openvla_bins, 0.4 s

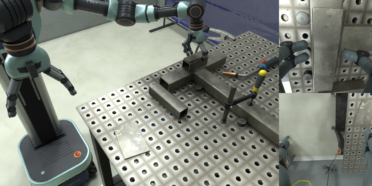R -241 15 587, 0 72 69, 83 -39 40, 126, tips 0 -75 146, 12 74 147, -12 74 147. L 266 -173 1128, 12 77 63, 55 48 -68, 55, tips 0 36 132, 12 -36 136, -12 -36 136. Camera 763, -1 -72 -69

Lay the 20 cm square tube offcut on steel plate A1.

128 128 128 128 128 128 255 128 128 128 128 128 128 128 128 128 126 118 115 130 130 126 121 128 128 128 128 127 128 128 127 128
